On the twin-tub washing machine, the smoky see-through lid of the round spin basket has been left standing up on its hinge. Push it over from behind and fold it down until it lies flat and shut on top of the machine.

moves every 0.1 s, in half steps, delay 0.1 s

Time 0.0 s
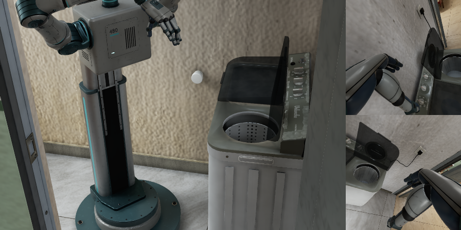C533 R479684661500600500587500450093t515490622i521603619m504605623r487605619l472601598e374656655 L590675738500600500444500583093t515510622i521397619m504395623r487394619l472398598e505652728

hold
R511502501
R528504501
R556504500499498498500
R578504499498498494500
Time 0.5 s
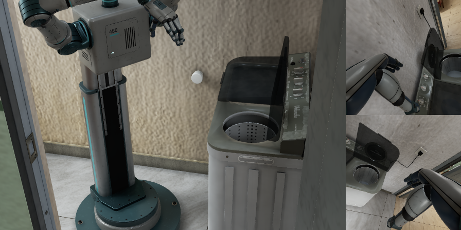C533 R484685661500600500587500450093t515490622i521603619m504605623r487605619l472601598e377655655 L589674738500600500444500583093t515510622i521397619m504395623r487394619l472398598e505652728

R594504500495496491500
R600504501496494488500
R602504501495494484500
R604502502492492481500t500501500i500499500m500499500r500499500l500499500
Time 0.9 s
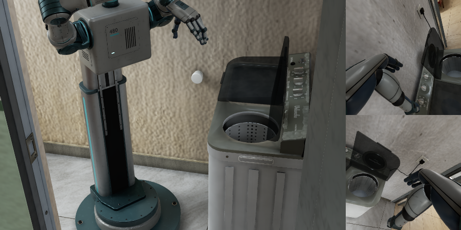C533 R504686661507600498588493454093t515490622i521603619m504605623r487605619l472602598e392654655 L590675738500600500444500583093t515510622i521397619m504395623r487394619l472398598e505652728

R602504504491490476500t500511500i500490503m500489500r500489500l500492504
R603506505490488475500t500512502i500495502m500497501r500494500l500496502
R603508505489488473500t500504500m500496500
R604510502491488472500t500503500i500497501m500496500r500497500
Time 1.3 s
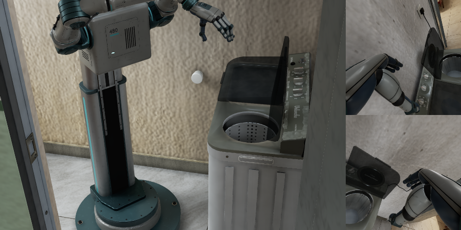C533 R527686662523597492589476462083t515500623i521597621m504599623r488598620l472596601e408658657 L590675738500600500444500583093t515510622i521397619m504395623r487394619l472398598e505652728

R604514502489488470500t500500499m500497499r500496500l500498501
R604518502488486469500t500502500m500496500l500497502
R601524502488486469500t500512500i500493501m500497500
R600530501489488470500t501529498i499485502m500492500
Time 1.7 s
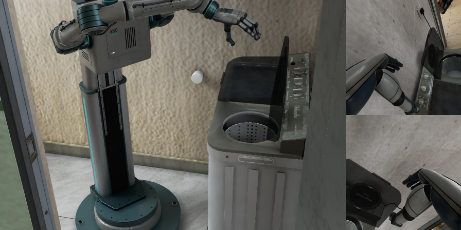C533 R551690663543589488585455473079t515501622i521594622m504595623r488595620l472595602e422665658 L590675738500600500444500583093t515510622i521397619m504395623r487394619l472398598e505652728

R594538500490490475500t500505500i500496501m500498500
R590548498491490479500t500490499i500506499m500501500
R583558499495492484500
R572564497i500506499
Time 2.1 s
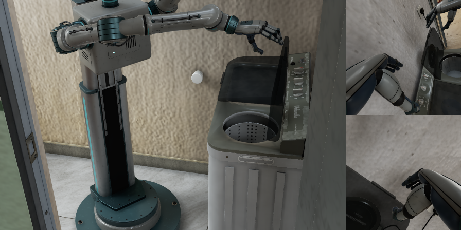C533 R571698663558581487579441483069t515508622i521590623m504593623r488594620l472594602e436677663 L590675738500600500444500583093t515510622i521397619m504395623r487394619l472398598e505652728

R556570497499500496500t500496500
R540570496
R525560496
R515542496
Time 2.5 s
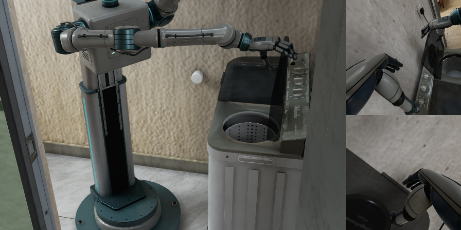C533 R582713663560579488577439483077t515501622i521594622m504594623r488594620l472594602e447690672 L590675738500600500444500583093t515510622i521397619m504395623r487394619l472398598e505652728

R506522495
hold
hold
R497500500
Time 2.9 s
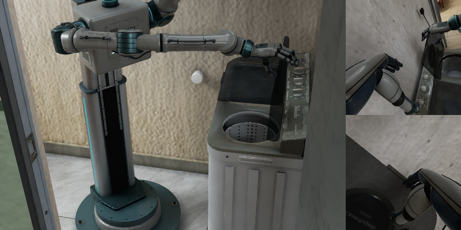C533 R583718662560579487577439483077t515501622i521594622m504594623r488594620l472594602e449695674 L590675738500600500444500583093t515510622i521397619m504395623r487394619l472398598e505652728

R487500503
R471500505
R452500510e456478441
R441500513
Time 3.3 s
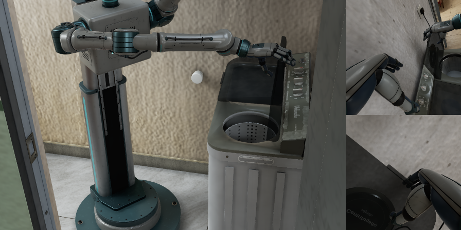C533 R578718664560579487577438483077t515501622i521594622m504594623r488594620l472594602e443691666 L590675738500600500444500583093t515510622i521397619m504395623r487394619l472398598e505652728

R437504514
R434510513
R430518514e446496448
R427526517
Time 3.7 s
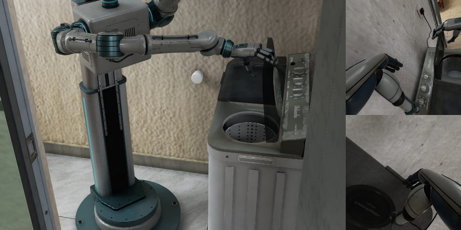C533 R563719666561578487577438483078t515501622i521594622m504594623r488594620l472594602e432689653 L590674738500600500444500583093t515510622i521397619m504395623r487394619l472398598e505652728

R421538519
R418552519500500503500
R424560516e450526466
R430570517
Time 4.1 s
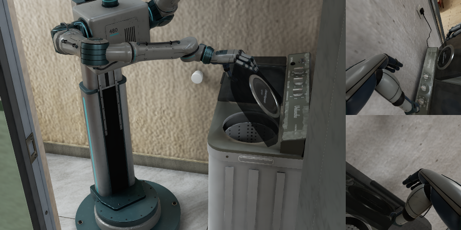C533 R548728670561578487577438483078t515500622i521594622m504594623r488594620l472594602e422690646 L589675738500600500444500583093t515510622i521397619m504395623r487394619l472398598e505652728

R437580517501500504500
R446584515e472546481
R453590511
R462596510
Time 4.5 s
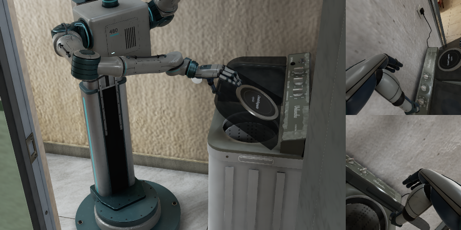C533 R535745673559579487577439483078t515500622i521594622m504594623r488594620l472594602e414699641 L590674738500600500444500583093t515510622i521397619m504395623r487394619l472398598e505652728

R469596506t500501500e486564496
R477590503
R484580502
R488568501
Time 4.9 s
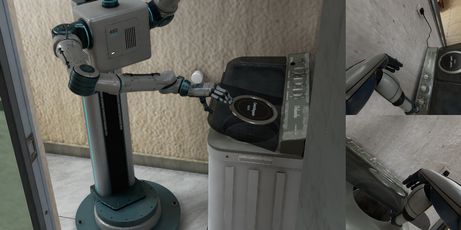C533 R528765674559580487578439483078t515500622i521594622m504594623r488594620l472594602e411712639 L590675738500600500444500583093t515510622i521397619m504395623r487394619l472398598e505652728

R490552503t500502500e494536505
R491538502t500502499
R493528501
R494522502
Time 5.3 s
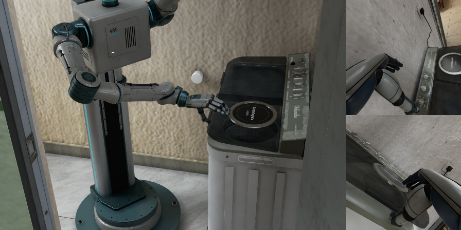C533 R526775674559580487578439483078t515501622i521594622m504594623r488594620l472594602e410720640 L590675738500600500444500583093t515510622i521397619m504395623r487394619l472398598e505652728

R498514501
R500510500
R500508500t499501501
R498508501
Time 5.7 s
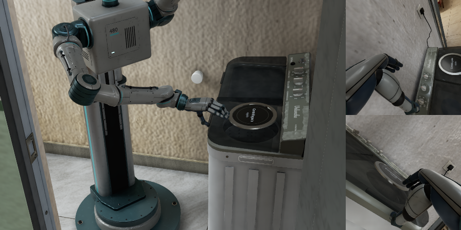C533 R526779675559580487578439483077t515501621i521594622m504594623r488594620l472594602e410722641 L590675738500600500444500583093t515510622i521397619m504395623r487394619l472398598e505652728

R500506500
R500506500
R500506500
R500506500t500502500
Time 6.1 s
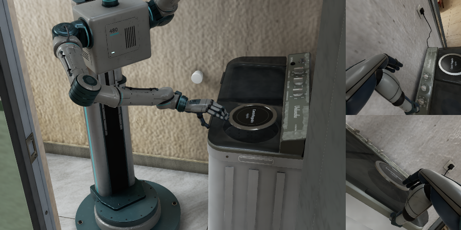C533 R526780675559580487578439483078t515500622i521594622m504594623r488594620l472594602e410723641 L590675738500600500444500583093t515510622i521397619m504395623r487394619l472398598e505652728

R500506500
R500506500
R500504500t501500500
Rt500499500
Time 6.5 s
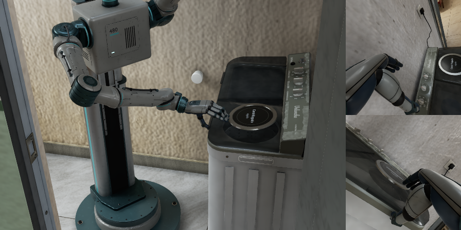C533 R526781675559580487578440483077t515502622i521594622m504594623r488594620l472594602e411724642 L590675738500600500444500583093t515510622i521397619m504395623r487394619l472398598e505652728

R500502500
hold
R497500500t500494500i500505499m500506500r500506500l500504498
R485496504t500489500i500510497m500512500r500509500l500508496e486502496
R475492507501500502500
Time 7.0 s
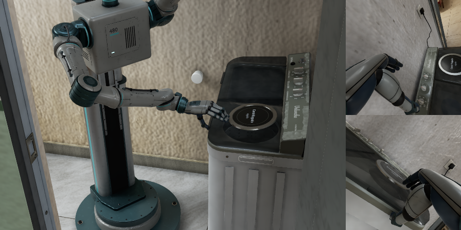C533 R526782675559580487578440483079t515500622i521595622m504595623r488596620l472595602e410724642 L590675738500600500444500583093t515510622i521397619m504395623r487394619l472398598e505652728

R472482507502500509500
R477468506504500518500r500502500
R487454503507500525500r500502500
R497442502507500528500e515410493
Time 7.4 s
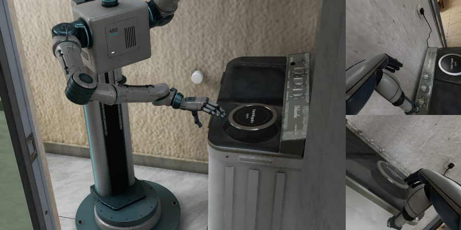C533 R520778676554583488581445482093t515490622i521604619m504605623r487604620l471602598e408718639 L589674738500600500444500583093t515510622i521397619m504395623r487394619l472398598e505652728

R504426502505498529500
R506416498505498526500e512400509
R507416499504500518500
R506426498503500510500
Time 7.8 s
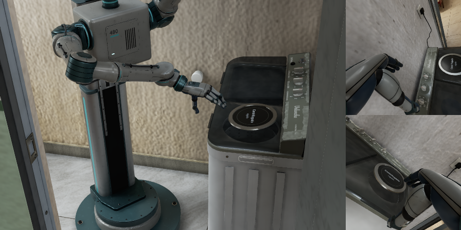C533 R520763676536593492591463481093t515490622i521604619m504605623r487605620l471602598e410698639 L590674738500600500444500583093t515510622i521397619m504395623r487394619l472398598e505652729

R502448499
R500468497
hold
R500496500
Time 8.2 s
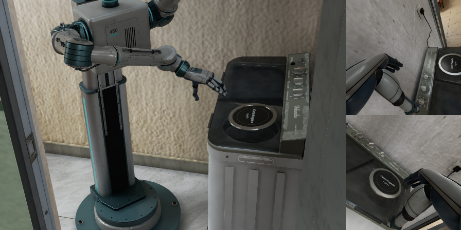C533 R520751676532595493592467480093t515490622i521604619m504605623r487605620l471602598e410687641 L590675738500600500444500583093t515510622i521397619m504395623r487394619l472398598e505652728

R500500500
hold
hold
hold
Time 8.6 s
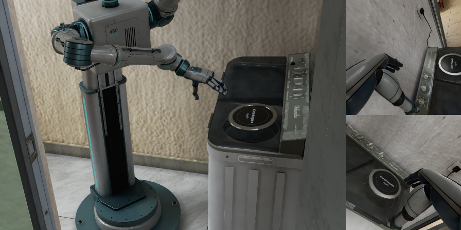C533 R520751676532595493592467480093t515490622i521604619m504605623r487605620l471602598e410687641 L590675738500600500444500583093t515510622i521397619m504395623r487394619l472398598e505652728

hold
hold
hold
hold
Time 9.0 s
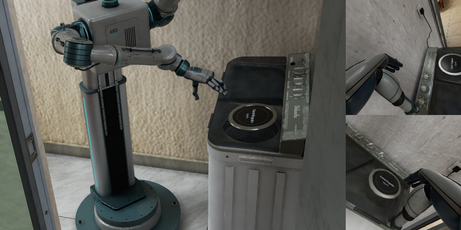C533 R520751676532595493592467480093t515490622i521604619m504605623r487605620l471602598e410687641 L590675738500600500444500583093t515510622i521397619m504395623r487394619l472398598e505652728

hold
hold
hold
hold
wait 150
done
